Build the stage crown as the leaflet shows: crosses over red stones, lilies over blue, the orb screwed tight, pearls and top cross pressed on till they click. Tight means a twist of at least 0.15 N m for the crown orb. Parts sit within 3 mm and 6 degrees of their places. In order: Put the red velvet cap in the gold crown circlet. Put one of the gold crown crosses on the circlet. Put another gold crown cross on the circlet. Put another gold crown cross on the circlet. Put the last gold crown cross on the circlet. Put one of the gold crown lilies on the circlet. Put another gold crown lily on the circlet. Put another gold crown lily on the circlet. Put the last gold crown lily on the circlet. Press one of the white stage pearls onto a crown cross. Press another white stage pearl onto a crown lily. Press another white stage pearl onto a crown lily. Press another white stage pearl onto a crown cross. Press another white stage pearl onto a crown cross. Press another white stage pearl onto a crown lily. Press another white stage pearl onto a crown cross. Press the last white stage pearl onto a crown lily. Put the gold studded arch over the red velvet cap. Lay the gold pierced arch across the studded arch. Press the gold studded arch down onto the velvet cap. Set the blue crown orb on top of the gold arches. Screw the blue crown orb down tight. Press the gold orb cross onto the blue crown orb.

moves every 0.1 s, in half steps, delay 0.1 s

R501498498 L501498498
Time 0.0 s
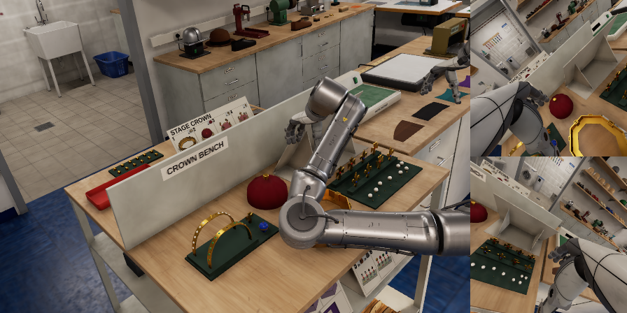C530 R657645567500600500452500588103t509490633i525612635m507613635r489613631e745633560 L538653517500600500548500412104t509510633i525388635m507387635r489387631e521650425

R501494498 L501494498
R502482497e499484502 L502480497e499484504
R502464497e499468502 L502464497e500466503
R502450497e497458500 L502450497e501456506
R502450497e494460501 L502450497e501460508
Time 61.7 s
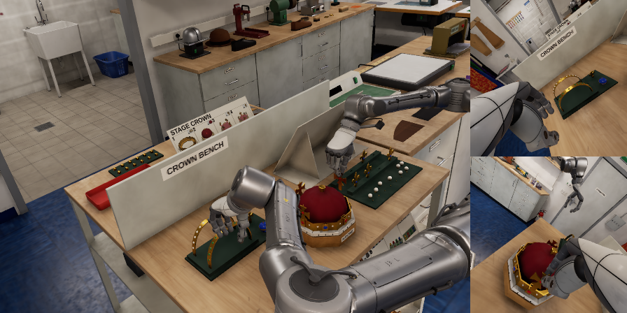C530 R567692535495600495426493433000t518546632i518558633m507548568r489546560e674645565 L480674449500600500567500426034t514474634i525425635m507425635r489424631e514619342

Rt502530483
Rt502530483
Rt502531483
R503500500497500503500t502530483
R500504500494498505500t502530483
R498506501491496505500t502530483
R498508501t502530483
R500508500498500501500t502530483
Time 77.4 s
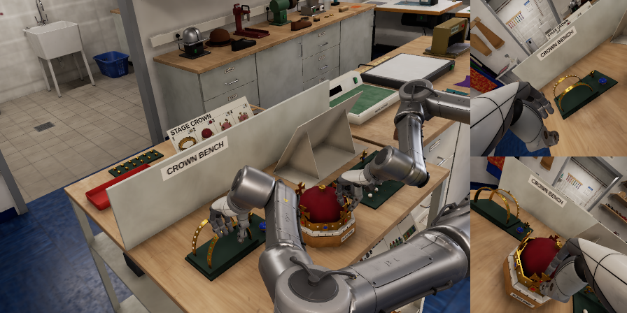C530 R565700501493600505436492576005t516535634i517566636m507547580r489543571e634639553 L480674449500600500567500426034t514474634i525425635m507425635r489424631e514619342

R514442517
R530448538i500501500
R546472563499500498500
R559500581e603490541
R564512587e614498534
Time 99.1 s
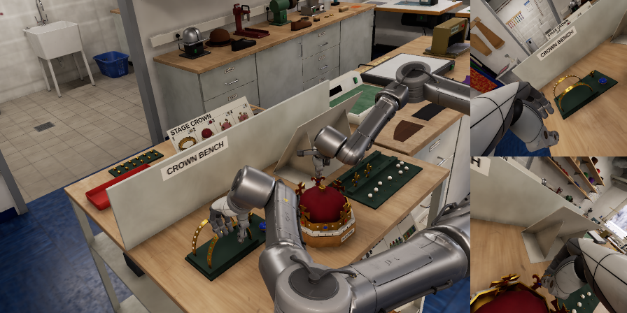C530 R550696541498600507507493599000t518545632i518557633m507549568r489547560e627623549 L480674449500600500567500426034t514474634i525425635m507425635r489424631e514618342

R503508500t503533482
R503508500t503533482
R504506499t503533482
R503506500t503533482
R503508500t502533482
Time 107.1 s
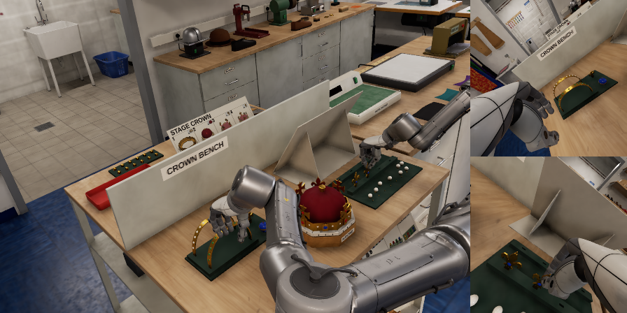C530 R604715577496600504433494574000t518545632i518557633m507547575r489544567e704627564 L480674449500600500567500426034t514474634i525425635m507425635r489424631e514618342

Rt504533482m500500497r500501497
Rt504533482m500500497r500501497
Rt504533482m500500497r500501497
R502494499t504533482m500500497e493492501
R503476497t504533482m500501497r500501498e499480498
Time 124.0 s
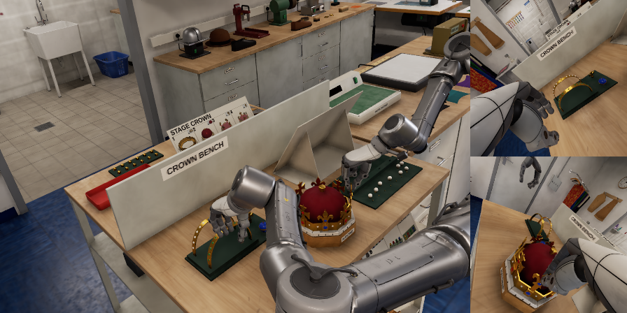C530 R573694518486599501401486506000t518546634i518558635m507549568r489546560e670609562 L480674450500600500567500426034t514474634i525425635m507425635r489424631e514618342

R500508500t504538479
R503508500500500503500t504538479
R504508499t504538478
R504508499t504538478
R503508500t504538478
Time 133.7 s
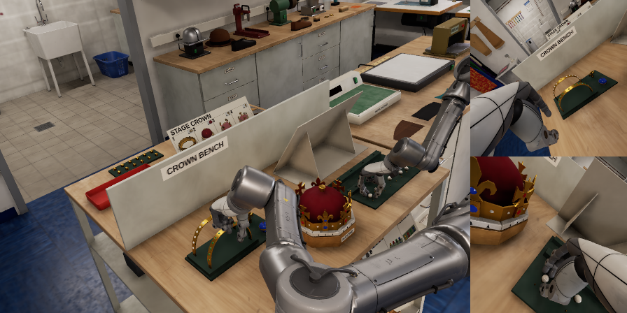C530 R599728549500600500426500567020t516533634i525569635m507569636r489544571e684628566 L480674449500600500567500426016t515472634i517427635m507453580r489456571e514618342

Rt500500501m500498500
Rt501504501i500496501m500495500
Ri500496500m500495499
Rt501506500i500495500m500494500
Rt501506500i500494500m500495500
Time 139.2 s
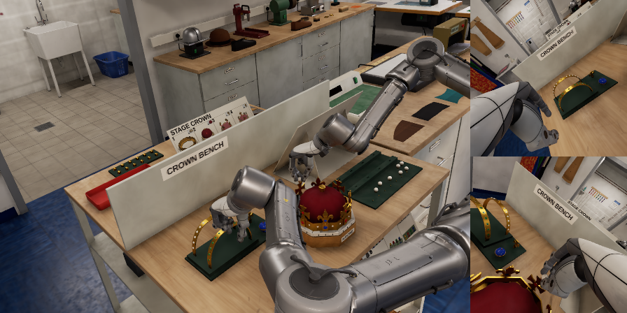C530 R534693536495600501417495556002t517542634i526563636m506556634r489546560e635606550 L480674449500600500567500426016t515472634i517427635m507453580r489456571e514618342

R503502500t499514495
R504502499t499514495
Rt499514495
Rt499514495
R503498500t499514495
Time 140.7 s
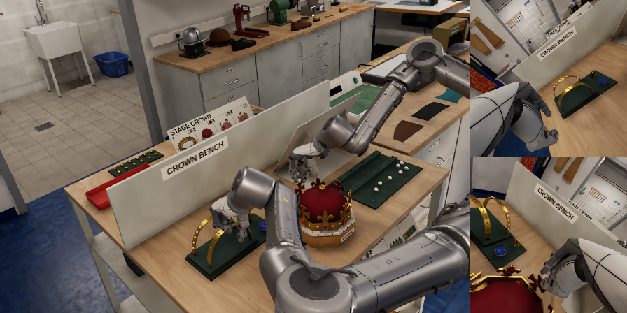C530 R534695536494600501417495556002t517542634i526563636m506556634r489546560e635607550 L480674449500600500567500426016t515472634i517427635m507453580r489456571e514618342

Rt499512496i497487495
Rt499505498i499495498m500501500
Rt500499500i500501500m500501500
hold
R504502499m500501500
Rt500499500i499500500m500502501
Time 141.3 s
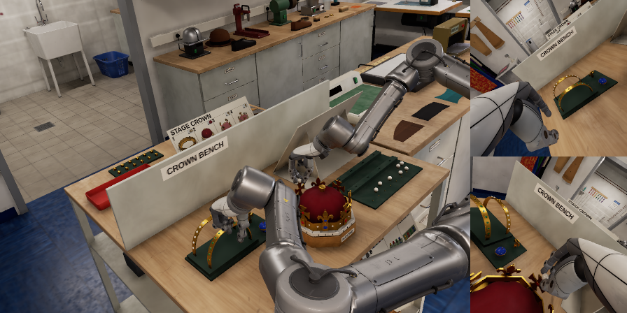C530 R534695536494600501417495556004t517540634i527565637m506556633r489546560e635607550 L480674449500600500567500426016t515472634i517427635m507453580r489456571e514618342

Rt500498500i499502500m500504501
Rt499494499i499505499m500510501r500499502
Rt499493500i499505499m500514502r500499506
Rt499495500i499503499m501512502r500497507
Ri500499500m501504501r500498507
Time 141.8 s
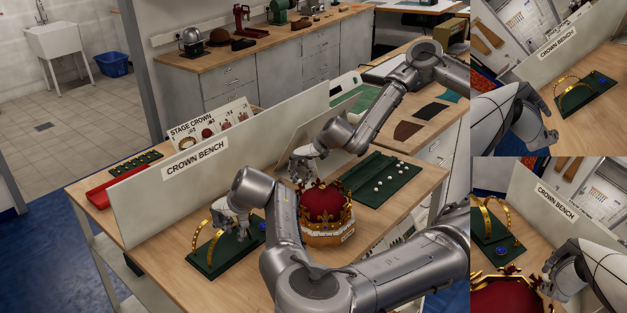C530 R534695536495600501417495556017t516534634i526570636m506566634r489545563e635607550 L480674449500600500567500426016t515472634i517427635m507453580r489456571e514618342

Rm500499500r500499505
R503498500
hold
hold
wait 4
R504472499
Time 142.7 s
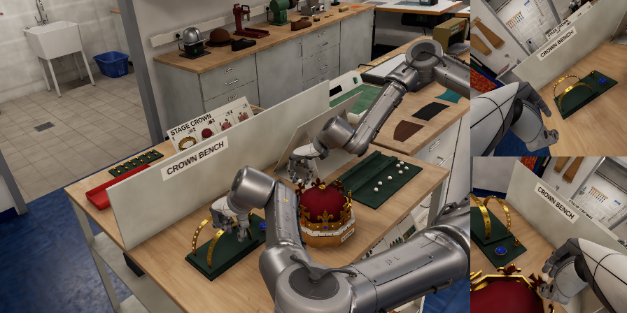C530 R534695536495600501417495556020t516532634i526569636m506569635r489543571e635607550 L480674449500600500567500426016t515472634i517427635m507453580r489456571e514618342

R508448501
R534444505500504500500
R561456513499508498500e546460508
R583486523499508498500e561478519
R594518527499508498500e566504528
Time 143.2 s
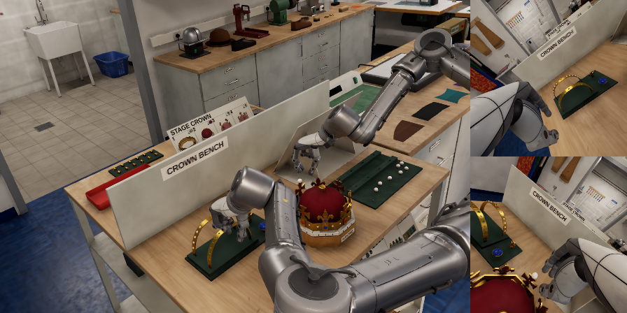C530 R541685537495600501419495558020t516532634i526569636m506569635r489543571e642599551 L480674449500600500567500426016t515472634i517427635m507453580r489456571e514618342

R600534528497508497500e569518531
R600538528499510496500e570520530
R600538528499510496500e573522527
R602536526497508497500e574524521
R602536526500508497500e577522519
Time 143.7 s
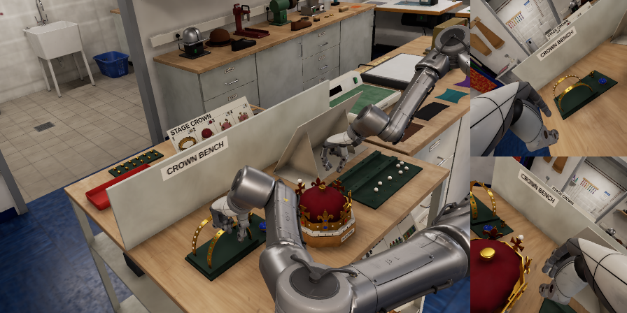C530 R567693545497600501424497565020t516532634i526569636m506569635r489543571e662602559 L480674449500600500567500426016t515472634i517427635m507453580r489456571e514618342

R599536526500508497500e580524516
R600536528497508497500e579524509
R599536526497510497500e582524506
R595544524500510497500e572530504
R585556522500508497500e561536503
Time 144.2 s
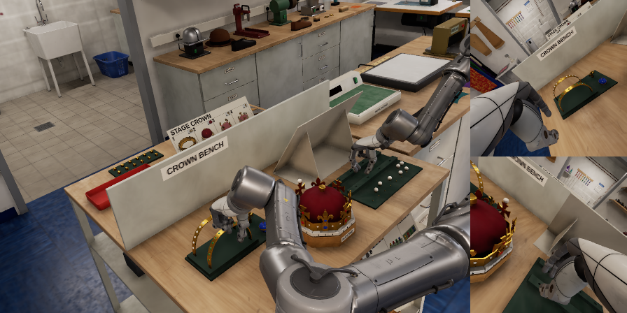C530 R593703553498600500429499571020t516532634i526569636m506569635r489543571e686609563 L480674449500600500567500426016t515472634i517427635m507453580r489456571e514618342

R561568516499506498500e539544506
R538572510499504498500e515550508
R518560506e492542507
R507540502500502500500
R503520497
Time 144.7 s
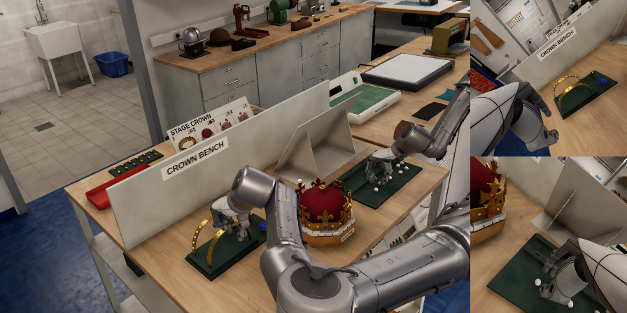C530 R607720557500600500433500574020t516532634i526569636m506569635r489543571e694620564 L480674449500600500567500426016t515472634i517427635m507453580r489456571e514619342

hold
hold
hold
hold
hold
R500498500
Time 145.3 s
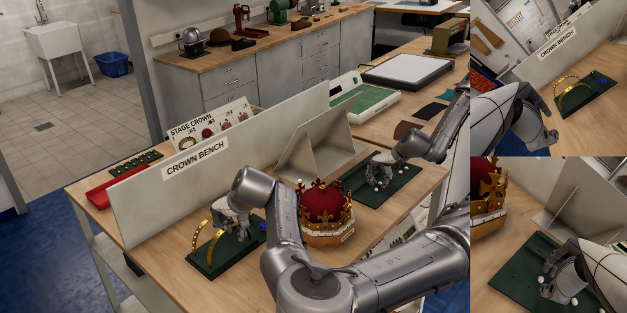C530 R608723557500600500433500575020t516532634i526569636m506569635r489543571e694622565 L480674449500600500567500426016t515472634i517427635m507453580r489456571e514619342

hold
hold
hold
R498512501
R495524504
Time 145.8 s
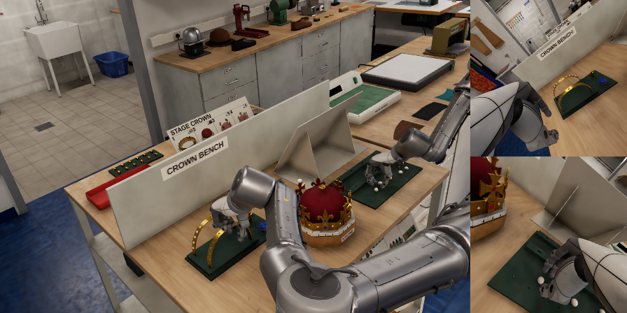C530 R607723557500600500433500575020t516532634i526569636m506569635r489543571e694622565 L480674449500600500567500426016t515472634i517427635m507453580r489456571e514619342

R497524503
R500518500
R502510499
hold
hold
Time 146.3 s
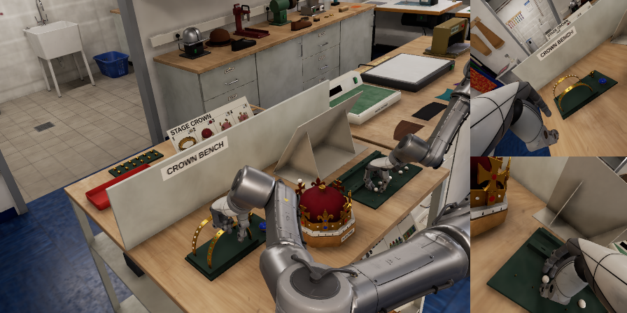C530 R606728557500600500433500575020t516532634i526569636m506569635r489543571e692626565 L480674449500600500567500426016t515472634i517427635m507453580r489456571e514619342

Rt500501500i500497500m500499500
Rt501504500i500494499m500495500
Ri500494499
Rt501504500i500495500m500495500
Rt501503500i500496500m500495500
Rt500501500i500498500m500495500
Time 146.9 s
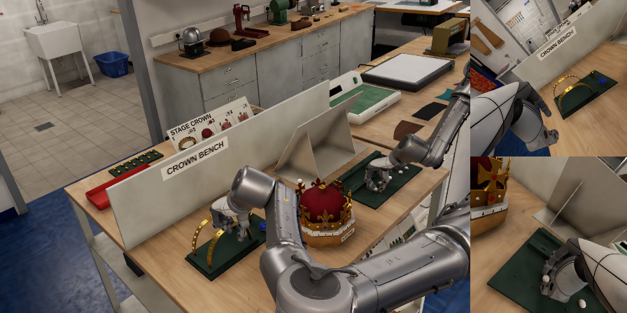C530 R606728557500600500433500575011t516536634i526563635m506564635r489543571e692626565 L480674449500600500567500426016t515472634i517427635m507453580r489456571e514619342

Rt500499500i500501500m500495500
Rt500501500i500499500m500499500
Rt501508498i499496499m500498498
Rt501514496i499493498m500497497r500500497
Rt501508498i499496499m500498499
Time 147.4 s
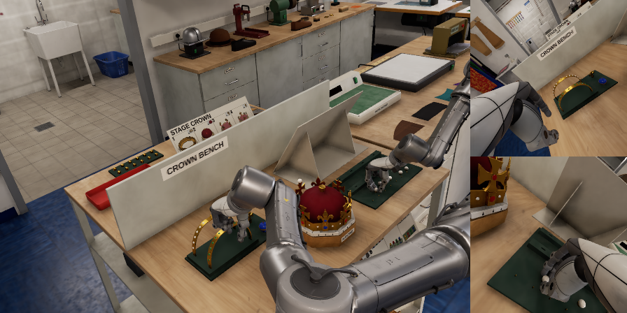C530 R606728557500600500433500575008t516536634i526561636m507560635r489543571e692626565 L480674449500600500567500426016t515472634i517427635m507453580r489456571e514619342

Rt501508498m500497499r500500497
Rt501509498i498494498m500496499r500500497
Rt501510497m500496498r500500497
Rt501510497i499493497r500500497
R502496499t501511496r500501497
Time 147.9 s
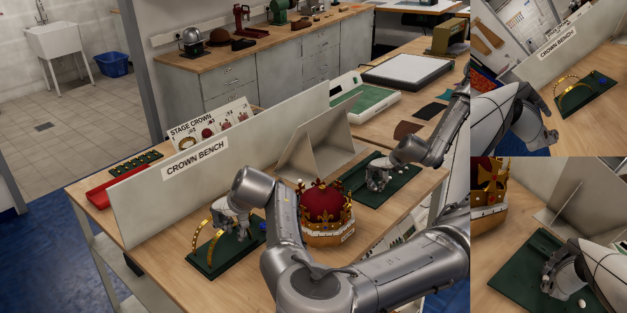C530 R606728557500600500433500575006t516538634i526561636m507559635r489543566e692626565 L480674449500600500567500426016t515472634i517427635m507453580r489456571e514619342

R502476499500498500500t501511496r500501497
R502450499t501511496m500496498e506460495
R497424497500496500500t501511497r500501498e508440491
R489408493500492500500t501512497i498493498e514434488
R475404487500490500500t501513496m499495498r500502499e500434487
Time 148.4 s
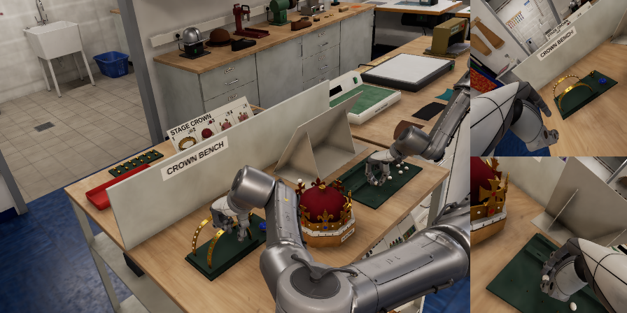C530 R606718557500600500432500573005t517538634i526561635m507559635r489545562e694619564 L480674449500600500567500426016t515472634i517427635m507453580r489456571e514618342

R462408480500488500500t501514495i498492497e484436487
R444422472500482500500t501514495e465444490
R430436465500474500500t501514495e451454492
R419450461500472503500t501513496e437464494
R414464458500474503500t501513496e424474494
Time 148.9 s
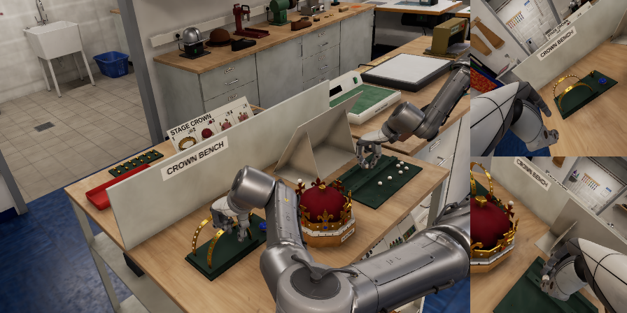C530 R593696551499600500421499562005t517539634i526561635m506559635r489547560e689603561 L480674449500600500567500426016t515472634i517427635m507453580r489456571e514619342

R411474458500476503500t501513496e417482492
R410478456500476503500t501514495
R411480455500476503500t501514495
R411480455501476504500t501514495
R410480456501478504500t500513496e415488478
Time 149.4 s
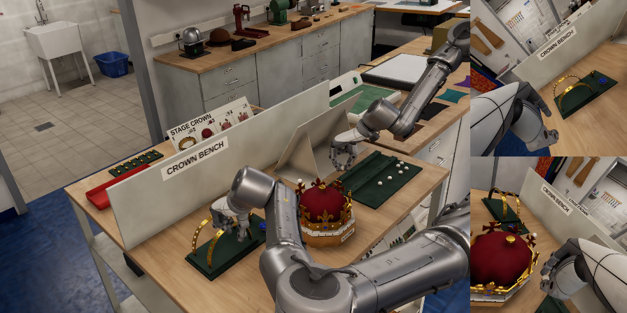C530 R568689539498600499409499541005t517539634i526561635m506559635r489547560e667597558 L480674449500600500567500426016t515472634i517427635m507453580r489456571e514619342

R410480456500478503500t500513496i498491497
R410480456500476503500t500513496
R410480456501476504500t500514495
R411480458501476504500t500514495e420490458
R415484459498478504500t500514495e423490453
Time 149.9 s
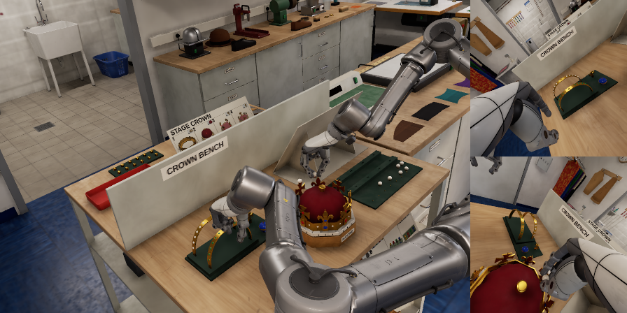C530 R542684526497600499402497520005t517539634i527561635m506559635r489547560e644593550 L480674449500600500567500426016t515472634i517427635m507453580r489456571e514618342

R437510470500482503500t500513496e437516470
R460538481501486504500t500513496e455544494
R480546496t500513496
R494538505500498503500t500514495
R502520506t500514495
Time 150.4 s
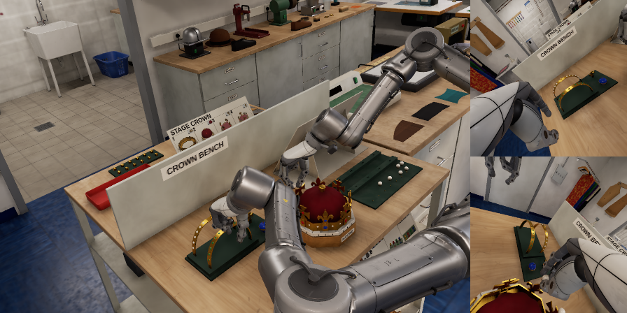C530 R527689519496600498400496505005t517539634i527561636m506559635r489547560e630597543 L480674449500600500567500426016t515472634i517427635m507453580r489456571e514618342

Rt500514495
R504500499t500513495
Rt500513495i497491496
Rt500513495
Rt500513496
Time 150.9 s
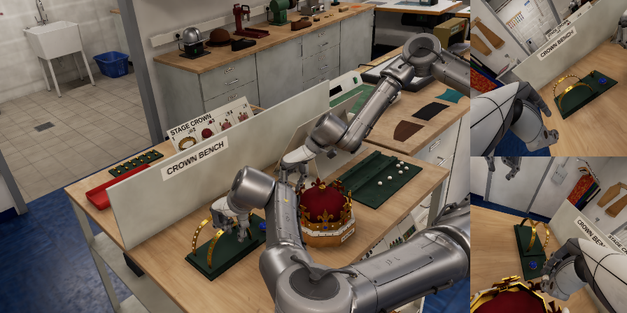C530 R526692519495600498400495505005t517539634i526561635m506559635r489547560e629601544 L480674449500600500567500426016t515472634i517427635m507453580r489456571e514618342

R504498502t500514495i498491497
R506498500t500514495m500496498
R506498500t500514495
Rt500514495
Rt500514495
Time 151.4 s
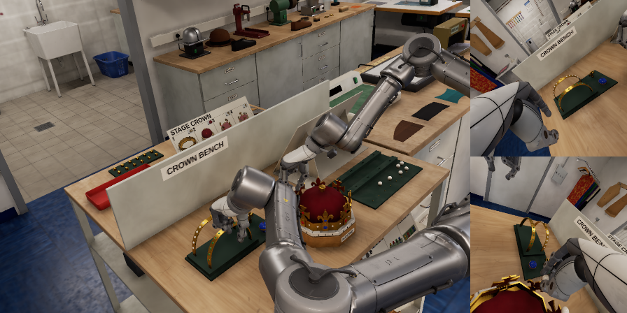C530 R526692520495600498400495505005t517539634i526561635m506559635r489547560e630601544 L480674449500600500567500426016t515472634i517427635m507453580r489456571e514618342

Rt500513495
R504500499t500513495
R506504498t499513495
R504506499t499513496
R501506502t499513496
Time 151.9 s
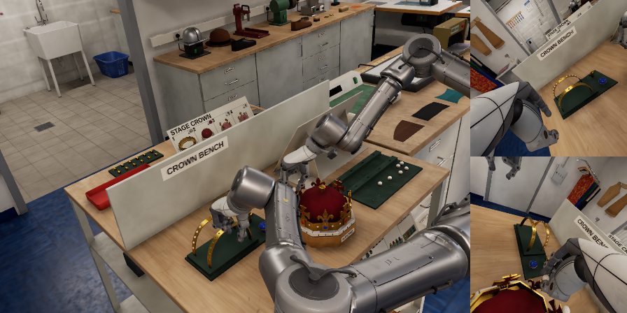C530 R527693520495600498400495505005t517539633i526561635m506559635r489547560e630601545 L480674449500600500567500426016t515472634i517427635m507453580r489456571e514618342

R501504502t499513496
R501502502t499514496
R501502502t499514496
R503502500t499514495
R504502499t499514495
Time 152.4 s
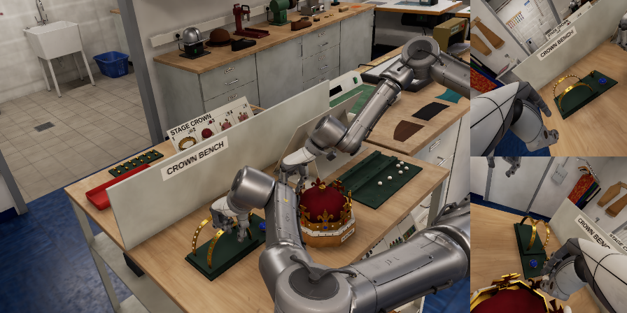C530 R526694520495600498400495505005t517539634i526561635m506559635r489547560e629603545 L480674449500600500567500426016t515472634i517427635m507453580r489456571e514618342

Rt499514495
Rt499513495
Rt499513495
Rt499513495
Rt499513496m500497499
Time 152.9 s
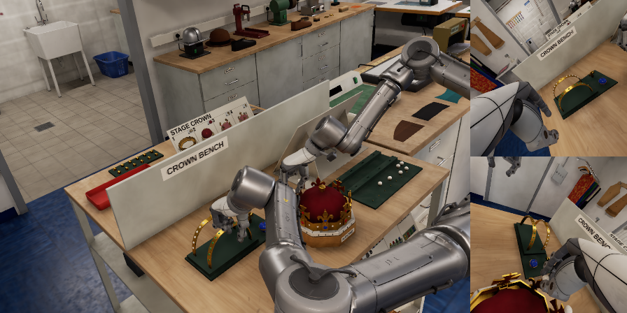C530 R526694520495600498400495505005t517539634i526561635m506559635r489547560e629603545 L480674449500600500567500426016t515472634i517427635m507453580r489456571e514618342

Rt499513496
R503496497t499513496
Rt499513495m500496498
Rt499513495
Rt499513495
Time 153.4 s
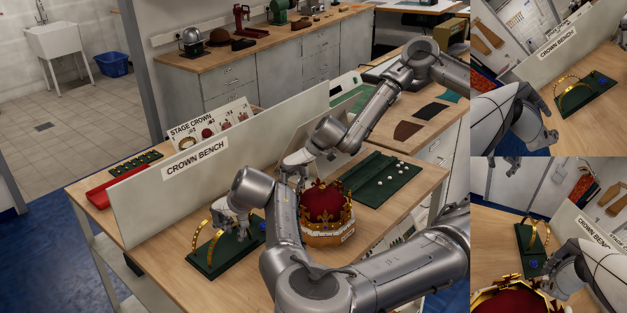C530 R526694520495600498400495505005t517539634i526561635m506559635r489547560e629603545 L480674449500600500567500426016t515472634i517427635m507453580r489456571e514618342

Rt498513496
R503500500t498513496
R503502500t498513496
R504504499t498514496
R504506499t498514495
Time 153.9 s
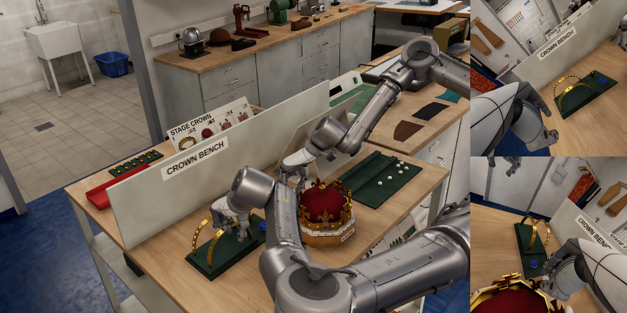C530 R526695520495600498400495505005t517539634i526561635m506559635r489547560e629604545 L480674449500600500567500426016t515472634i517427635m507453580r489456571e514618342

R504506499t498514495
Rt498513495
Rt498513495i498490496
Rt498513496
Rt498513496
Rt498510497i498493497m500497499
Rt499503499i499498499m500499500
R504500499t500500499i500501500m500501500
Rt500499500
